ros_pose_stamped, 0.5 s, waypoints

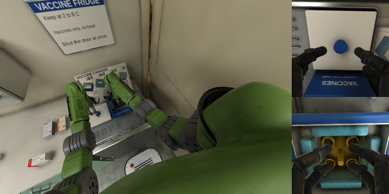R 589 -27 954, 0 0 -100, -100 0 0, 26, tips 18 -21 146, 18 22 147, -18 21 147, -18 -22 147. L 591 182 968, 0 0 -100, 100 -1 0, 47, tips 18 31 147, 18 -32 147, -18 -69 147, -18 51 147. Base. Camera 100 -30 1657, 50 -25 -83, -44 -90 0
right_pose: {position: {x: 0.5893, y: -0.0272, z: 0.9538}, orientation: {x: -0.709, y: 0.706, z: 0.001, w: 0.000}}
right_gripper: {position: 0.0263}
right_thumb: {thumb_x: 0.0184, thumb_y: -0.0208, thumb_z: 0.1462}
right_index: {index_x: 0.0184, index_y: 0.0215, index_z: 0.1467}
right_middle: {middle_x: -0.0184, middle_y: 0.0213, middle_z: 0.1466}
right_ring: {ring_x: -0.0184, ring_y: -0.0217, ring_z: 0.1469}
left_pose: {position: {x: 0.5907, y: 0.1821, z: 0.9682}, orientation: {x: -0.710, y: -0.704, z: 0.002, w: 0.001}}
left_gripper: {position: 0.0467}
left_thumb: {thumb_x: 0.0184, thumb_y: 0.0312, thumb_z: 0.1467}
left_index: {index_x: 0.0184, index_y: -0.0315, index_z: 0.1469}
left_middle: {middle_x: -0.0184, middle_y: -0.0685, middle_z: 0.1466}
left_ring: {ring_x: -0.0184, ring_y: 0.0509, ring_z: 0.1469}
base: {forward: 0.0000, left: 0.0000, turn_left: 0.000}

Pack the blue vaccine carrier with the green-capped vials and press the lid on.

right_pose: {position: {x: 0.5804, y: -0.0840, z: 0.9907}, orientation: {x: -0.613, y: 0.790, z: 0.002, w: 0.001}}
right_gripper: {position: 0.0262}
right_thumb: {thumb_x: 0.0184, thumb_y: -0.0206, thumb_z: 0.1462}
right_index: {index_x: 0.0184, index_y: 0.0208, index_z: 0.1460}
right_middle: {middle_x: -0.0184, middle_y: 0.0215, middle_z: 0.1465}
right_ring: {ring_x: -0.0184, ring_y: -0.0216, ring_z: 0.1469}
left_pose: {position: {x: 0.5904, y: 0.1821, z: 0.9684}, orientation: {x: -0.710, y: -0.704, z: 0.002, w: 0.001}}
left_gripper: {position: 0.0465}
left_index: {index_x: 0.0184, index_y: -0.0321, index_z: 0.1466}
left_middle: {middle_x: -0.0184, middle_y: -0.0684, middle_z: 0.1466}
left_ring: {ring_x: -0.0184, ring_y: 0.0516, ring_z: 0.1470}
base: {forward: 0.0001, left: -0.0001, turn_left: 0.000}
